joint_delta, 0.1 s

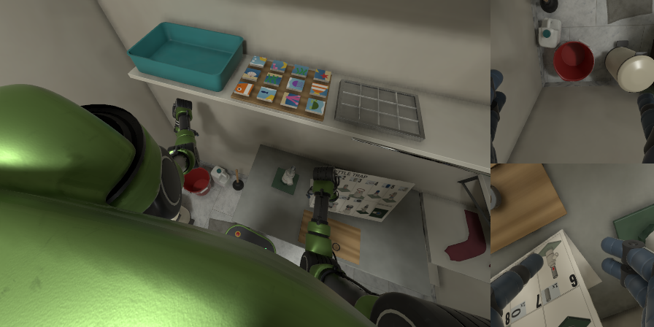R joints -12 2 95 -36 -112 -73, 452 -201 189, 1 3 -100, 26 97 3, 57, tips 0 -38 145, 12 36 146, -12 37 146. L joints 41 32 54 -28 -115 -46, 442 593 199, 0 0 -100, -100 0 0, 126, tips 0 75 145, 12 -74 147, -12 -74 147. Torso joints 843. Base. Camera 91 31 1029, 41 20 -89, 45 -89 0

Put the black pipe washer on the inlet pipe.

R579455505513520542501t500500500i500500500m500500500 L500500499500500500500 B500500500
